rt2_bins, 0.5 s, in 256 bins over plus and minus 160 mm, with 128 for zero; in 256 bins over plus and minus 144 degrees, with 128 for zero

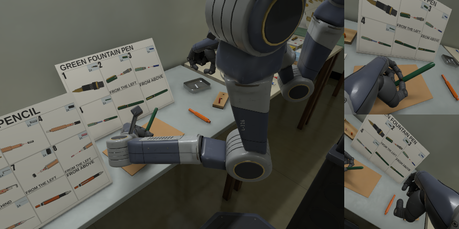R 370 -29 252, 0 1 -100, 100 9 0, 13, tips 17 27 106, 17 67 108, 6 44 74, -10 40 66, -22 39 59. L 415 175 72, 4 -82 -57, -99 -11 9, 0, tips 18 -35 106, 19 -55 109, 6 -45 63, -10 -43 57, -20 -38 54. Base. Camera -101 520 611, 60 -53 -60, -66 -75 0

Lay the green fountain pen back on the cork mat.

0 126 119 130 128 128 128 219 128 128 128 128 128 128 128 128 128 128 128 128 128 128 128 132 138 108 156 129 129 255 128 128 128 128 128 128 128 128 128 128 128 128 128 128 128 128 128 128
